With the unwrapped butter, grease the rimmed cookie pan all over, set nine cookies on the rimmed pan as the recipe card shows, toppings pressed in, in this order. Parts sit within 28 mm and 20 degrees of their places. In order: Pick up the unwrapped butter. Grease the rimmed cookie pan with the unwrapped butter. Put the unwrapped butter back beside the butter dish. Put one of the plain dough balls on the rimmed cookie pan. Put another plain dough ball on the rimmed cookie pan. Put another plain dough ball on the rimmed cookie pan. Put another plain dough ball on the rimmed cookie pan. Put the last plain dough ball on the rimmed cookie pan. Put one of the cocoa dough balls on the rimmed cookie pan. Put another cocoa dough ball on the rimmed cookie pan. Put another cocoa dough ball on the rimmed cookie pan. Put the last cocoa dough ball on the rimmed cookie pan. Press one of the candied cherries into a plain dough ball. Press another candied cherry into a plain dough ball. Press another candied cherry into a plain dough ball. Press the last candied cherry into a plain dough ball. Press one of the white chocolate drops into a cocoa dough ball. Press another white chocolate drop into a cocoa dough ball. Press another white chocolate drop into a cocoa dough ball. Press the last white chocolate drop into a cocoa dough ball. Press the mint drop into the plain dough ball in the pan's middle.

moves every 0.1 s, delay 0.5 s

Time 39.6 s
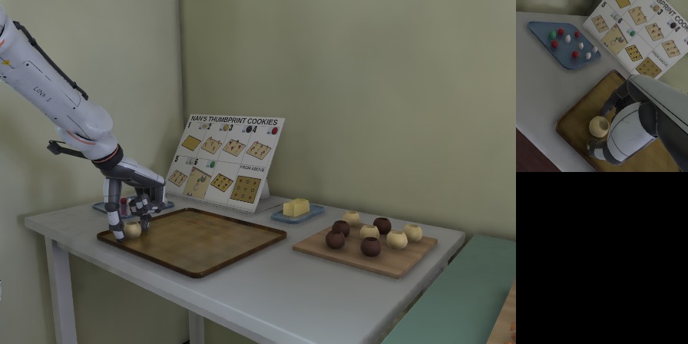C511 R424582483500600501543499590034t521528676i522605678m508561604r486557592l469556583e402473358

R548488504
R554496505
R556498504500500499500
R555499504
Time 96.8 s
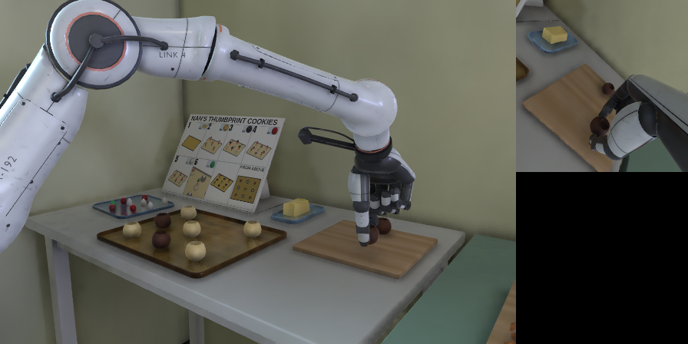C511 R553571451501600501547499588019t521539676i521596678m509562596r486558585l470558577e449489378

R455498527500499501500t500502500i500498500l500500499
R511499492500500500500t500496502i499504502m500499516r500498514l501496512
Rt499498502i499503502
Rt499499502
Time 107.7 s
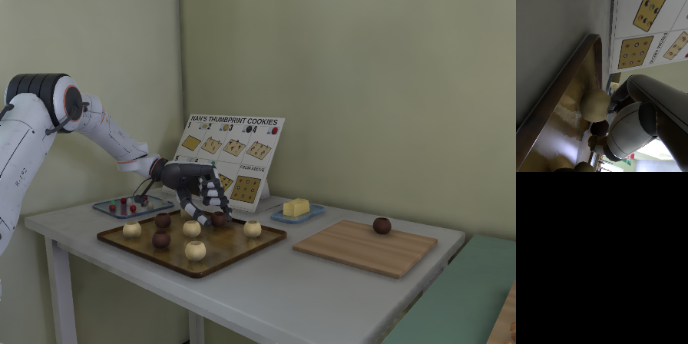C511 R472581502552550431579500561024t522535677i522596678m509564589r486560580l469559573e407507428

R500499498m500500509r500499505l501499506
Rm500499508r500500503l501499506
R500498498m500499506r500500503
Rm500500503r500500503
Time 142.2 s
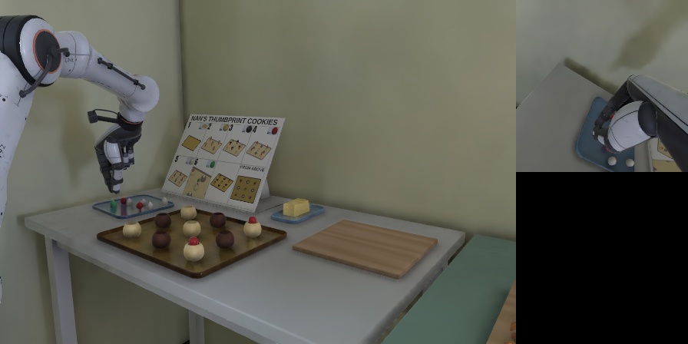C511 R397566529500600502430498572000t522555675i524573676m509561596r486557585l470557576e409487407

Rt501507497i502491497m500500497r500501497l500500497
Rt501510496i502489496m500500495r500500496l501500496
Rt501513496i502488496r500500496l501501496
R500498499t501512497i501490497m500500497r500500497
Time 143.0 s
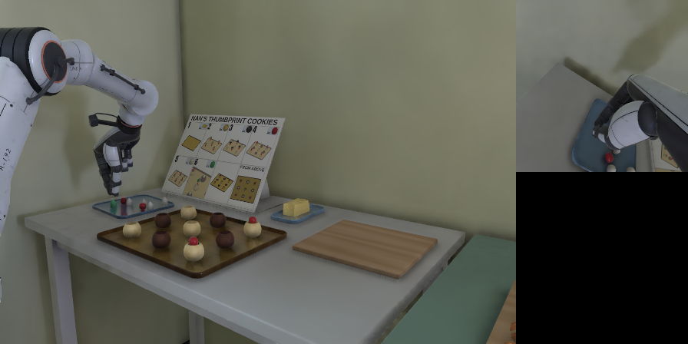C511 R394569534500600501428499569000t521556676i524573678m509562601r486557591l470556582e409491411

R507494501500519500500i498513500r500500502
R507495502501518500500i499505499
R508496502501518499500r500500501l501499501
R509497503500519499500
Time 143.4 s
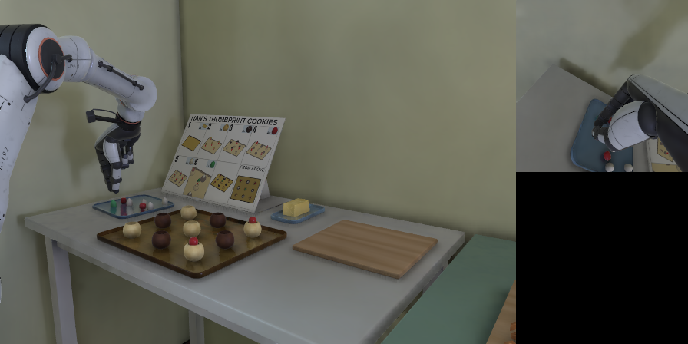C511 R394566534500600501433499574000t522553676i524575679m509561603r486557591l470556582e409490410

R510497504500518499500
R510497504501518499500
R509498503501518499500
R508499503501518499500
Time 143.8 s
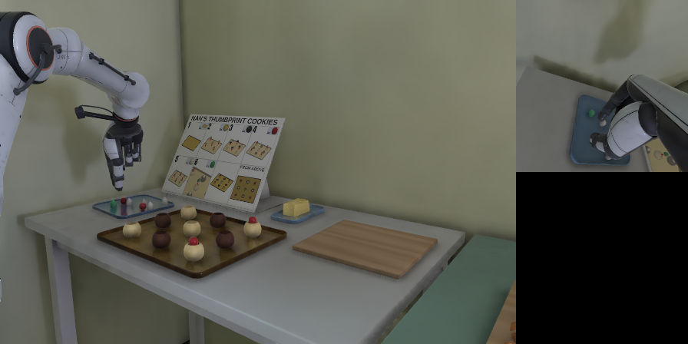C511 R398565535499600501456499590015t521541677i522592678m509562606r486557593l470556584e407486405

R509499503500518499500
R510499503500518499500
R510500504500518499500
R509501504500519499500
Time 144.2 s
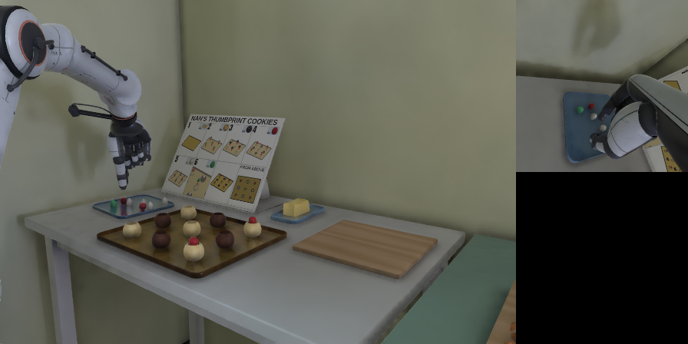C511 R402564537499600501483499599015t521540677i521592678m509562606r486557594l470555585e406485403

R508501503500519499500
R508502502500518499500
R507503502500518498500
R506505502500519498500
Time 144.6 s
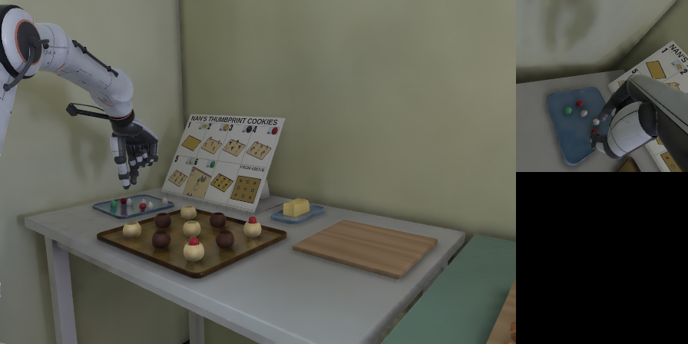C511 R406564539499600501511500599015t521540677i521592678m509562606r486557594l470555585e404485402

R504505502500518499500
R504507501500515499500
R503511501500508499500
R503514501
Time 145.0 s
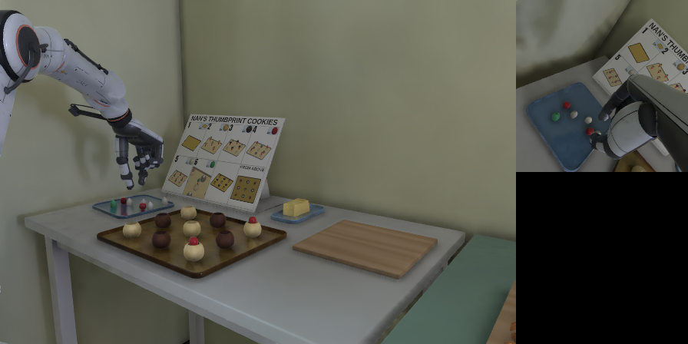C511 R410565541499600501538500593015t521540677i521592678m509562606r486557594l470555585e403486405

R502509500
hold
hold
hold
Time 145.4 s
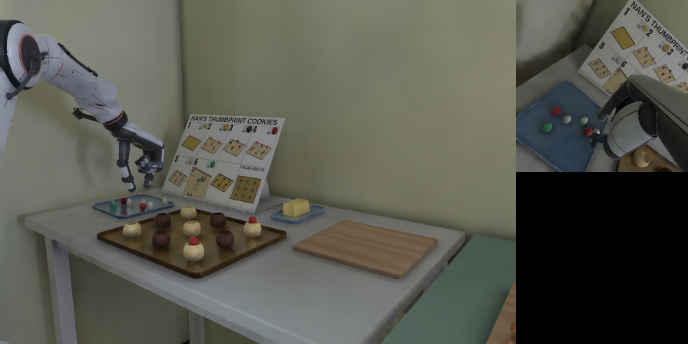C511 R412568542500600501559499581015t521540677i521592678m509562606r486557594l470555585e400488409

R500510499
R500521499500501500500
R500524499
R500517499t500503500i500498500
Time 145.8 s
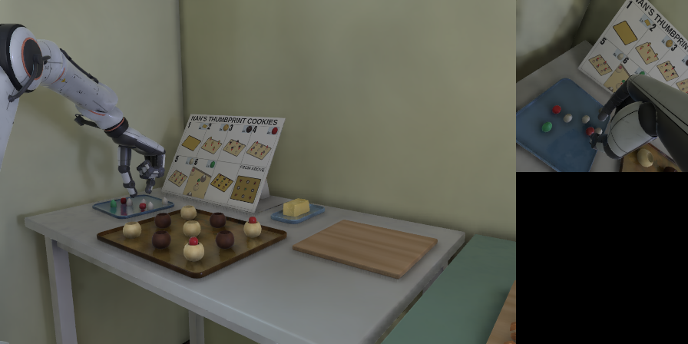C511 R412571542500600501559499580015t521540677i521592678m509562606r486557594l470555585e400489410

R501510498t500506500i500495500
hold
Rt500505500i500495500
R500500499t500504500i501495500
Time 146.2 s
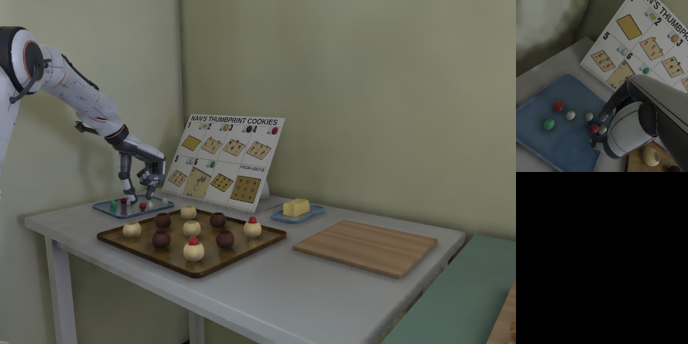C511 R412578542500600500560499580015t521540677i521592678m509562606r486557594l470555585e400490411

Rt500504500i501495500
Rt500501500i501495500
Rt500503499i500496499m500500499r500500499
Rt501508497i501493497m500500496r500501496l500501497
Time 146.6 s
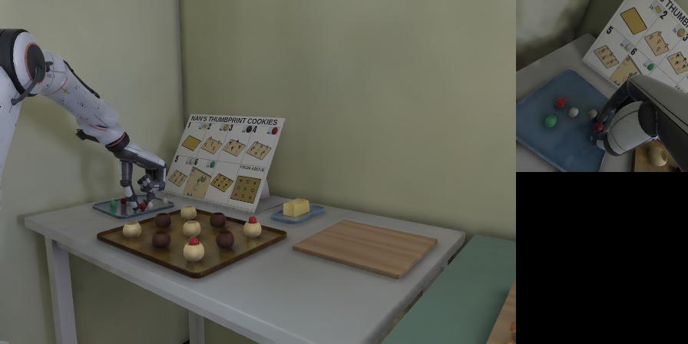C511 R413581542500600501560499580008t521546677i522588678m509561605r486557594l470555585e400491412

Rt501512496i501490496m500499495r500500496l501500496
Rm500500495r500500496l501501496
R500498498i502489497m500500495r500500496l501501496
R500489498m500500495r500500496
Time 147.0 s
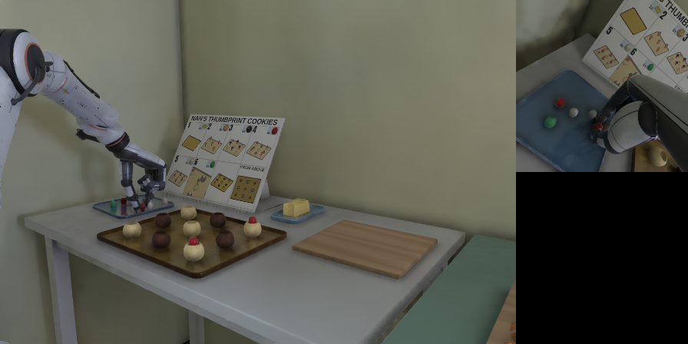C511 R413581543501600501560499580005t521547677i522585679m509561605r486557594l470555585e400491412

R500477499m500500496r500501496l500501497
R498465498m500500496r500501496l500501497
R496460495m500500496r500501496l500501497
R490466490
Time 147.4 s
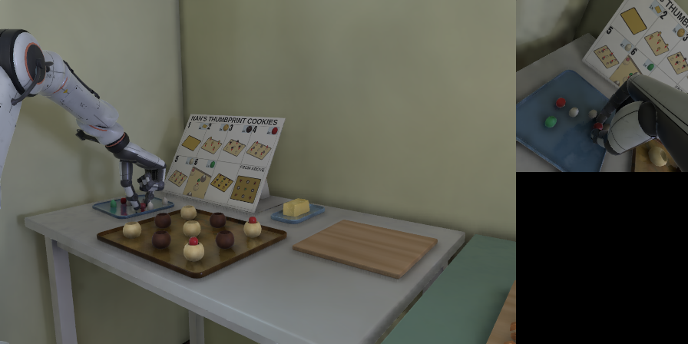C511 R412582543501600501560499580003t522549676i522584678m509561600r486557589l470556580e400491412

R484477485m500501496r499501497l500501497
R481497483
R482514484
R488529489m500501498r500502498l500501499
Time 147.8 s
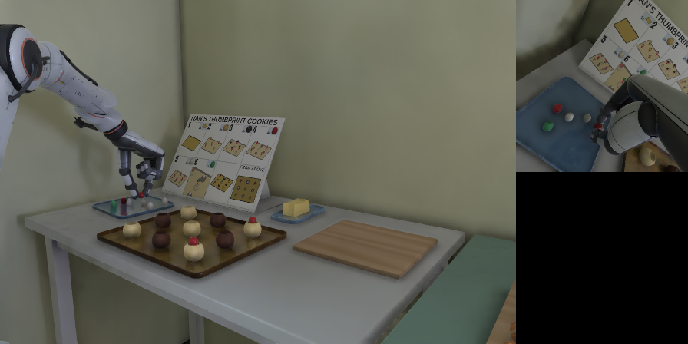C511 R412571542500600501560499580003t522549676i523584678m509562595r486558584l470558576e400490410

R494535494
R498530497
R499520498
R500511499
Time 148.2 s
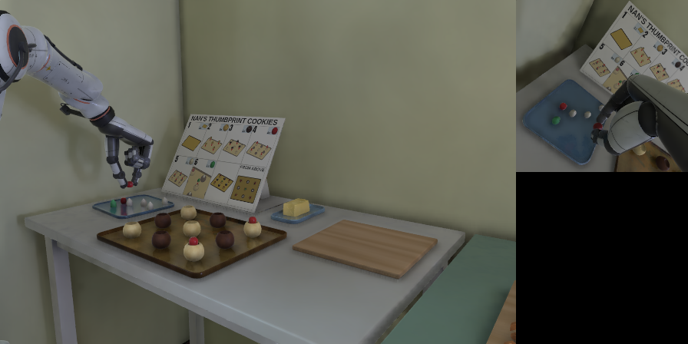C511 R405565536501600501560499580003t522549676i523584678m510563590r486558581l469559573e398486404

R501506499t501508498i501492498r500501500
R501503498t500503499i500497499
R500501498t500499500i500501500r500499500
Rt500498500i500501500r500499500
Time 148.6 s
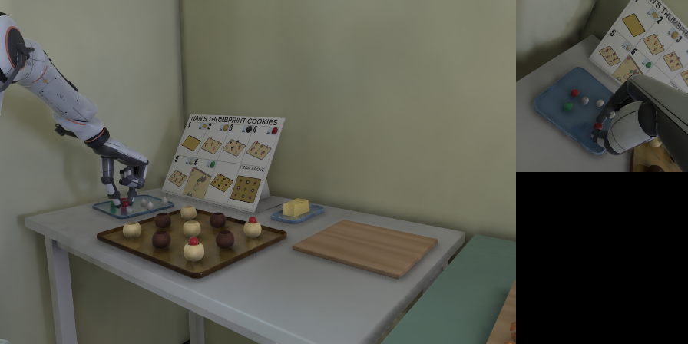C511 R402579534501600501560499580004t522549676i523584678m510564589r486560580l469560572e397486405

Rt500498500i500502500
Rt500498500i500502500
Rt500495500i499507500m500499503r500500502l500499502
Rt500495500i499508500r500499502l500500504
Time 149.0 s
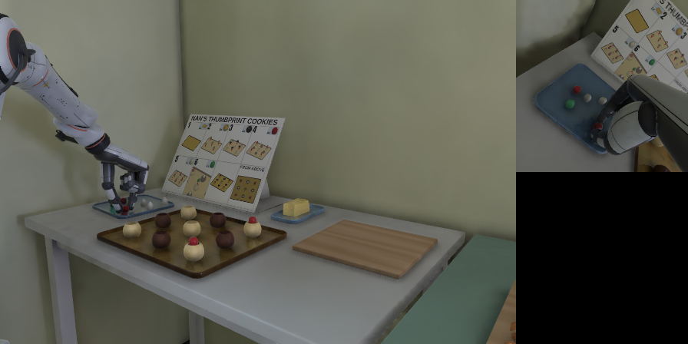C511 R403581534501600501560499580004t522548676i523585678m510564589r486561580l469560572e397487406

Ri498508500m499498510r500498508l500498505
Rm499499506l501497508
R500498499m500497507l501498505
R500494498m500498505r500500503
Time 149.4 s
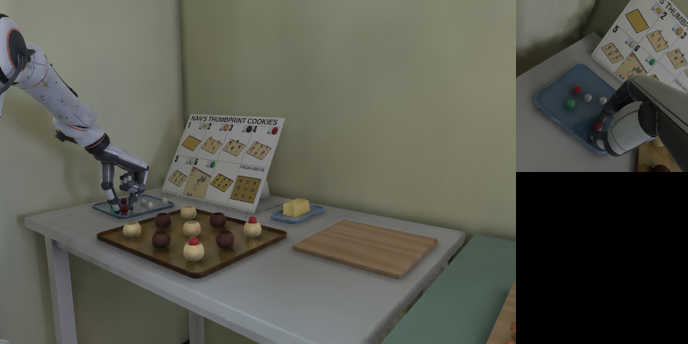C511 R402582534501600501560499580008t521546676i523587678m510564589r486560580l469560572e397487406

R500487498t500499501i500498500m500499505r500500503l501500502
R500478499i500497500
R502472501i500496500m500501502r500500503l500500502
R506468504m500501502r500500503l500499502
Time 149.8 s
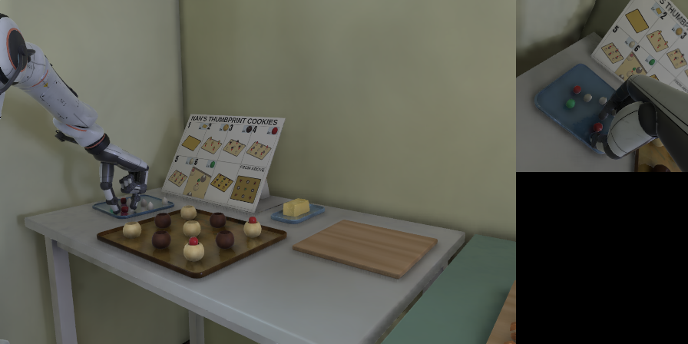C511 R402582534501600501560499580016t521541676i521596678m509561597r486558587l469557580e397487406

R509469506500499499500
R510478506500497496500m500501502l501499501
R509486506500494493500m499501502
R508490506501491489500m499502502
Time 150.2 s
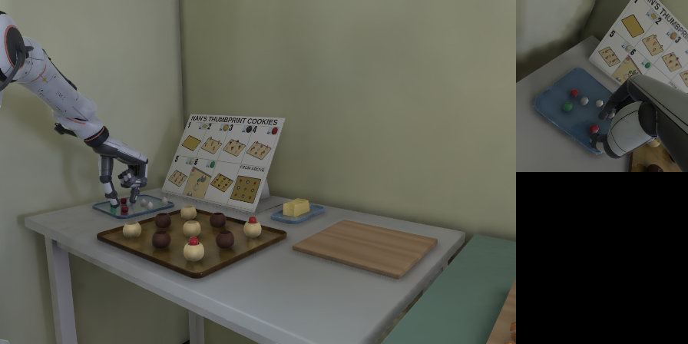C511 R402575534500600501560499580016t521540677i521595678m509559602r486557591l470556583e397486404

R507491505502490486500
R507493506503489485500m500501501
R509495507502489485500
R511496508502489486500
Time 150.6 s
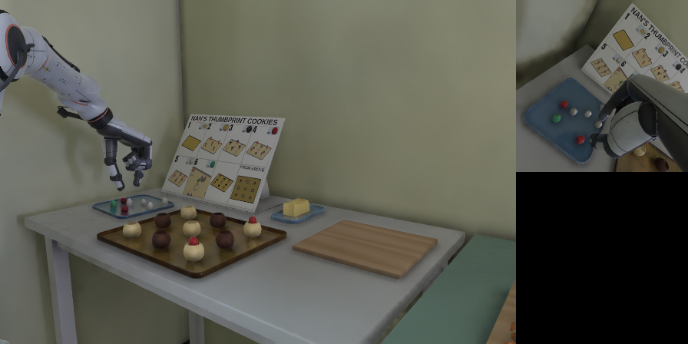C511 R406564537505600501557497582015t521540677i521593678m509560604r486557593l470555584e398486404

R512497508502489486500
R513499508503489485500
R514500510503489485500
R514501510502488486500
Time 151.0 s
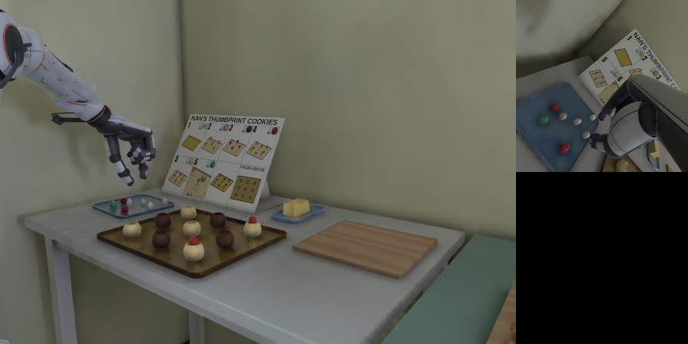C511 R411561541524597506542484590016t521540677i521593678m509562605r486557593l470555584e397485403

R515502509502489486500
R516501509503489485500
R516501510503489486500
R517502511502489486500
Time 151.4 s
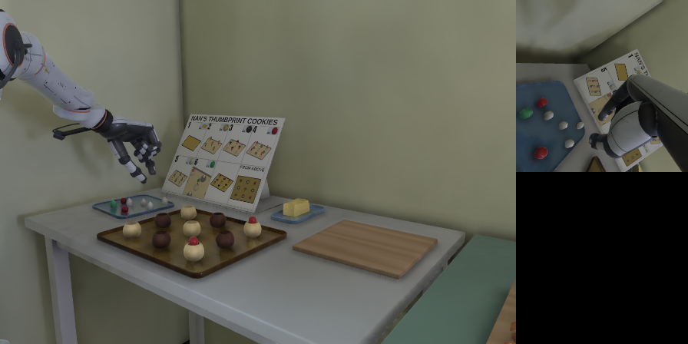C511 R417560545544589514521475594016t521540677i521593678m509562605r486557593l470555584e397485403

R517505511502488485500
R515505509503488485500
R513506507503489486500
R513507506502489486500
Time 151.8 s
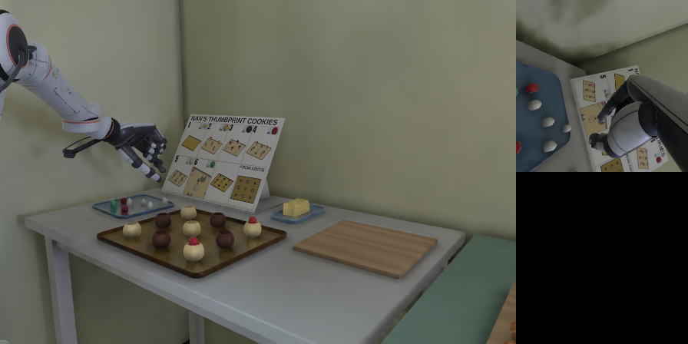C511 R424560551559577525499470595016t521540677i521593678m509562605r486557593l470555584e398486404

R511510505502489486500
R510513505502492490500
R508515505502496495500
R505517503501498498500
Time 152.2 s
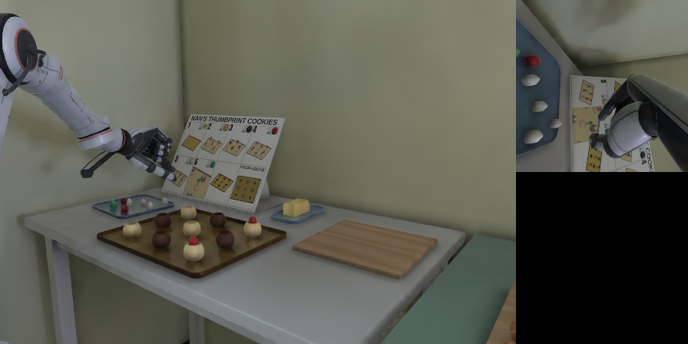C511 R431561557569562538476471592016t521540677i521593678m509562605r486557593l470555584e401487406

R503515501
R502508500
R501501499
hold
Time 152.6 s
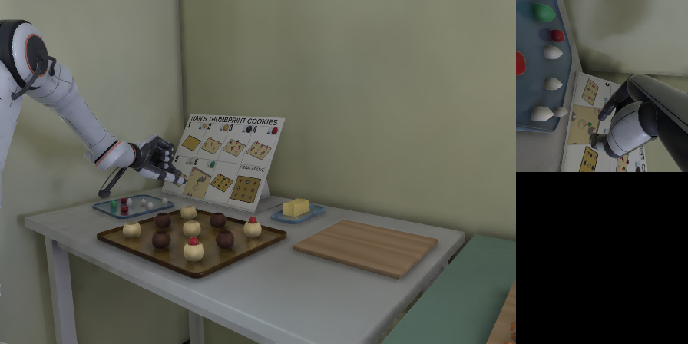C511 R435566560573549548459474587016t521540677i521593678m509562605r486557593l470555584e403488409

hold
R499488498
R497478497
R494476495499500503500
